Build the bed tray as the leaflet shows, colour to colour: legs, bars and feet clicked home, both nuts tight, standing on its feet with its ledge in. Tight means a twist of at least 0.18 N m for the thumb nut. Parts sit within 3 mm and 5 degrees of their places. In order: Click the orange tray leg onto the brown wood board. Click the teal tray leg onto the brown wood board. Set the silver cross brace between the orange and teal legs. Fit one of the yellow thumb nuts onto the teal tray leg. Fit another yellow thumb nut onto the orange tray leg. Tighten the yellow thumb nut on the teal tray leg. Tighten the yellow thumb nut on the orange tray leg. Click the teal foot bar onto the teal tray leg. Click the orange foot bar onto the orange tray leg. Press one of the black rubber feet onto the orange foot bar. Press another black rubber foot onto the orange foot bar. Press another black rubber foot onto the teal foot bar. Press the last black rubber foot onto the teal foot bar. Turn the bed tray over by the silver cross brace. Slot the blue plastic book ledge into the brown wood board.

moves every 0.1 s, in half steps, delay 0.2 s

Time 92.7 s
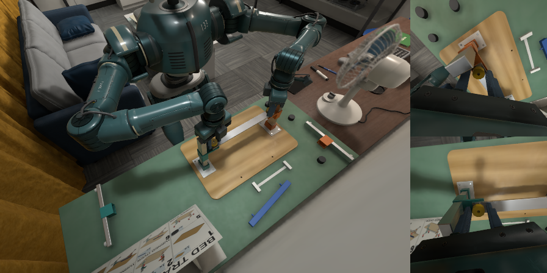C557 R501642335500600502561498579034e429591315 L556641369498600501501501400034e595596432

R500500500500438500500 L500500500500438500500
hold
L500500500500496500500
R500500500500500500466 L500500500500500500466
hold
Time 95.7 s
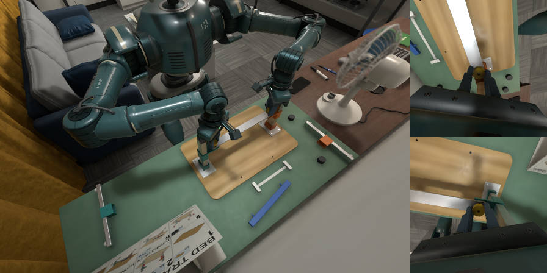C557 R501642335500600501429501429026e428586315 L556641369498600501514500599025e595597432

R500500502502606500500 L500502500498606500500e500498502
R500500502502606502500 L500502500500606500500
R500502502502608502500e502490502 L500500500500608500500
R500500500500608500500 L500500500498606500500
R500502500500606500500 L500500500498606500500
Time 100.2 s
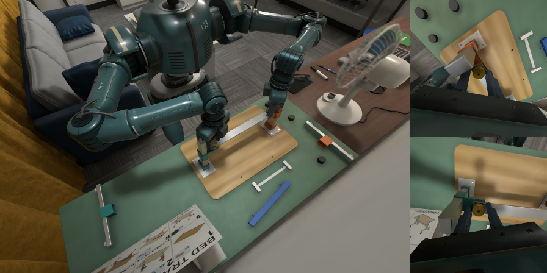C557 R501642335500600502543498590034e429591315 L556641369498600501492501400034e595595432

R500500500500460500500 L500500500
hold
R500500500
R500500500500502500466 L500500500500502500466
hold
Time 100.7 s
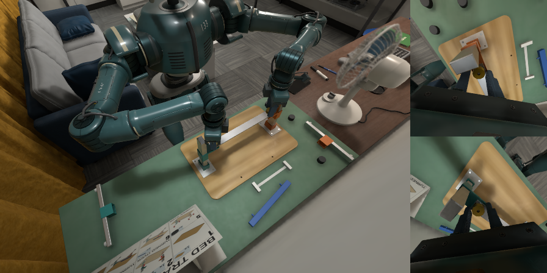C557 R501642335500600502506498600034e429592315 L556641369498600501496501400034e595595432

L500500500500500500500
hold
hold
hold
R500500500500524500500 L500500500500524500500
R500500500500566500500e498490500 L500500500500566500500
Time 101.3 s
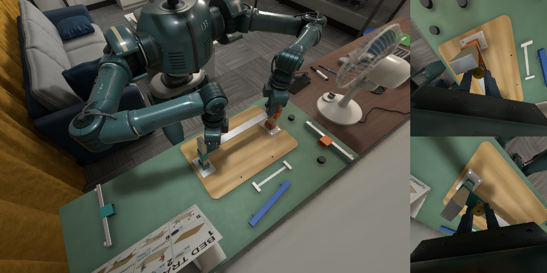C557 R501642335500600502507498600026e429592315 L556641369498600501495501400026e595595432

R500500500500596500500 L500500500498596500500
R500500500500606500500 L500500500498606500500
R500500500500606502500 L500500500498606500500
R500500500500608502500 L500500500498606500500
R500500500500608502500 L500500500498606500500
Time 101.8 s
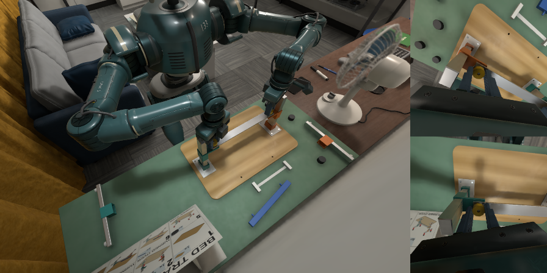C557 R501642335500600502578499562026e429591315 L556641369499600501423500436026e595596432

R500500500500606500500 L500500500498606502500
R500500500500606502500e500490500 L500500500498608502500e500496500
R500500500500606502500 L500500500498606502500
R500500500500608500500 L500500500498606502500
R500500500500606500500 L500500500498606502500
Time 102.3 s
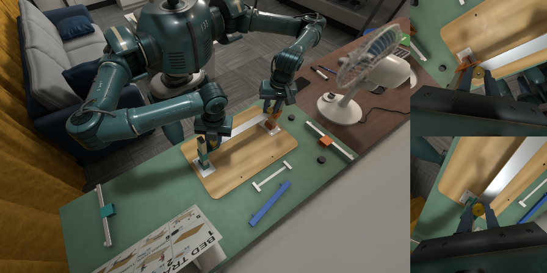C557 R501642335500600501594500467026e429589315 L556641369499600501405498531026e595596432

R500500500502606502500 L500500500498608500500
R500500500502608502500e498490500 L500500500498608500500
R500500502500608502500 L500500500500606500500
R500500502500608502500 L500500500500606500500
R500500500502606500500 L500500500498606500500e500496502
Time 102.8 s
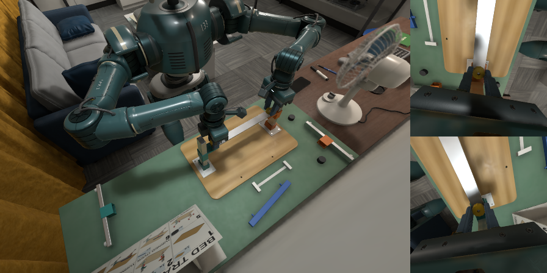C557 R501642335500600501522501402026e429588315 L556641369498600501475499597026e595597432

R500500500502606500500 L500500500498608500500
R500500502502606502500 L500500500500584500500
R500502502502608502500 L500500500500542500500
R500500502502608500500
R500500500500606500500
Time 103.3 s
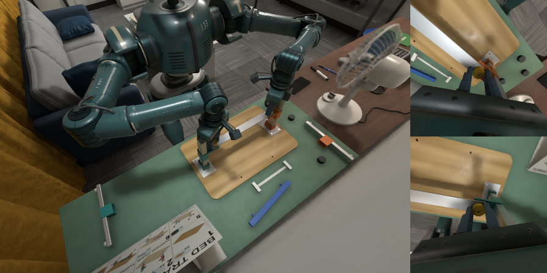C557 R501642335500600501429501430026e429587315 L556641369498600501551500586025e595597432

R500502500502606500500e500488502
R500502502502606500500
R500502502500608500500
R500502500500606500500
R500502500502582500500
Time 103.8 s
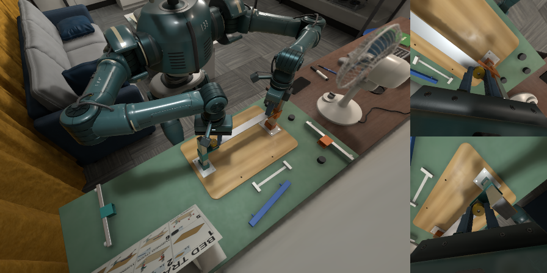C557 R501642335500600501403500522026e428584315 L556641369498600501551500586025e595597432

R500502500502540500500
hold
hold
R500502502500544500500
R500502502500582502500
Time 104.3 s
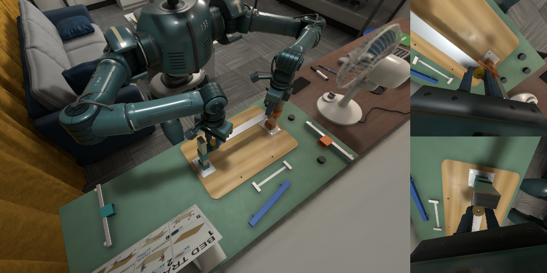C557 R501642335500600502418499557026e428584316 L556641369498600501551500586025e595597432

R500502500502560502500
R500502500502522500500
hold
hold
R500502502500498500514
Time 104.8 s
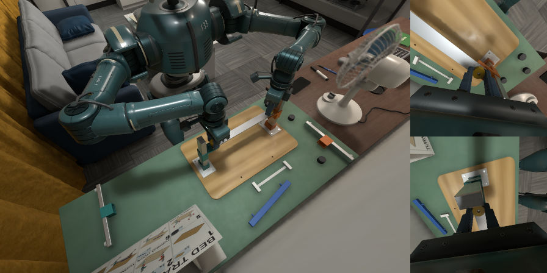C557 R501642335500600502447499585026e428584316 L556641369498600501551500586025e595597432

R500502502500498500508
R500500500
hold
hold
R502498500
R502498500500494500500
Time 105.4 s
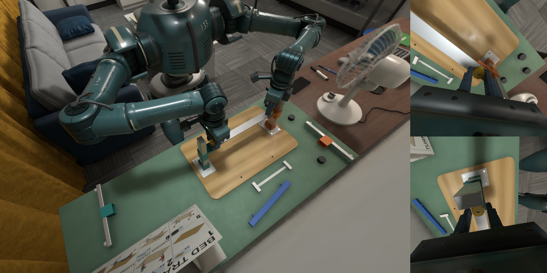C557 R501642335500600502446499584034e428584316 L556641369498600501551500586025e595597432

R500498500500460500500
R498500500500424500500
R500500500500410500500e500500500
R500500500500406500500
R500500500500404500500
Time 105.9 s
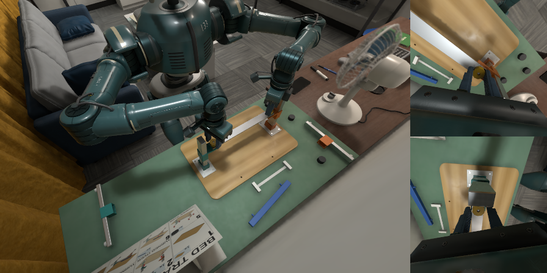C557 R501642335500600502414499551034e428584315 L556641369498600501551500586025e595597432

R500500500500406498500
R500500500500406498500
R500500500500404500500
R500500500498404500500
R500500500498406498500
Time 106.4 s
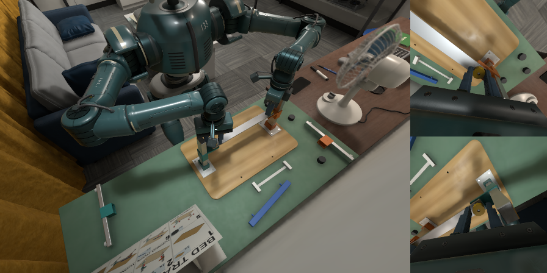C557 R501642335500600502407501464034e429586315 L556641369498600501551500586025e595597432

R500500500500404498500e500502500
R500500500500404500500
R500500500500406500500
R500500500500412500500
R500500500500446500500
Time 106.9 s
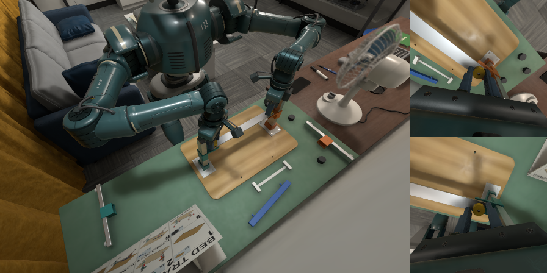C557 R501642335500600502469501405034e429588315 L556641369498600501551500586025e595597432

R500500500500480500500
hold
R500500500500500500466
hold
hold
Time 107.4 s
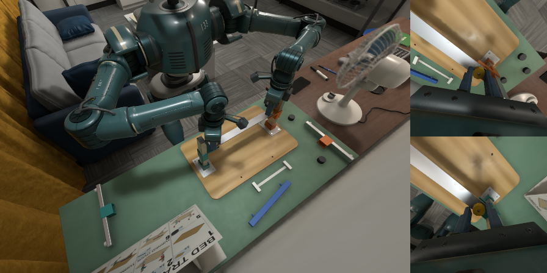C557 R501642335500600502494501400027e429588315 L556641369498600501551500586025e595597432

hold
R500500500500508500500 L500500500500506500500
R500500500500540500500 L500500500500540500500
R500500500500576500500e498490500 L500500500498578500500
R500500500500592500500 L500500500498594500500
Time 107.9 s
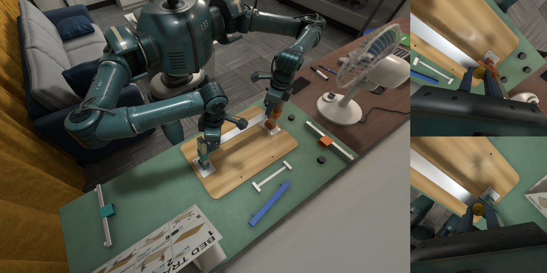C557 R501642335500600502481501402026e429588315 L556641369498600501561500579024e595597432

R500500500500596500500 L498500500498592500500
R500500500500596500500 L498500500500558500500
R500500500502590500500 L500500500500524500500
R500500502502556500500
hold
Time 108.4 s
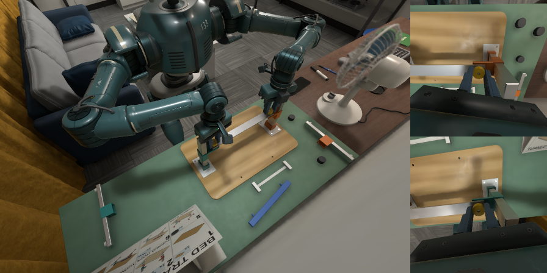C557 R501642335500600502413501451026e428587315 L556641369498600501595501532024e595597432

R500500500500504500500
hold
hold
L500500500500534500500
L500500500500560500500
L500500500500544500500
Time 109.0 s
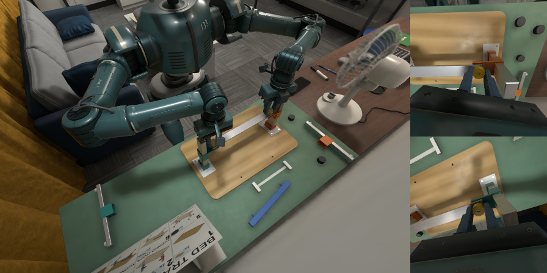C557 R501642335500600502409501458026e428586315 L556641369498600501597501522024e595597432

L498500500500518500500
hold
hold
L500500500500530500500
L500500500498554500500
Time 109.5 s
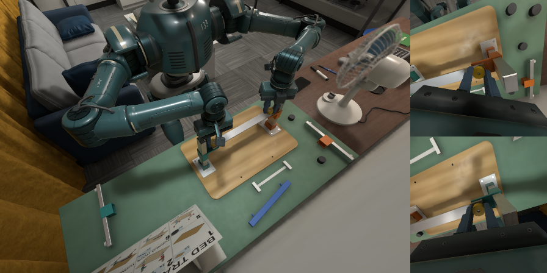C557 R501642335500600502409501458026e428586315 L556641369498600501600502501025e595597431

L500500500498540500500
L500500500500516500500
hold
hold
L500500500500500500514
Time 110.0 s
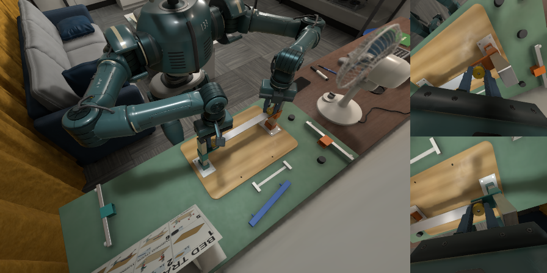C557 R501642335500600502409501458026e428586315 L556641369498600501598502478026e595598431

L500500500500500500508
hold
hold
L500500500500494500500
L500500500500458500500e500494500
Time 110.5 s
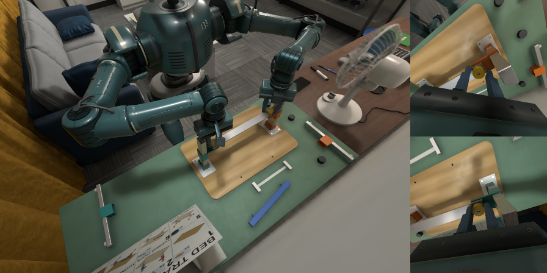C557 R501642335500600502409501458026e428586315 L556641369499600501598502479034e595598431

L500498500500418500500
L500498500500398500500
L500500500502396502500
L500500500502396502500
L500500500500396500500
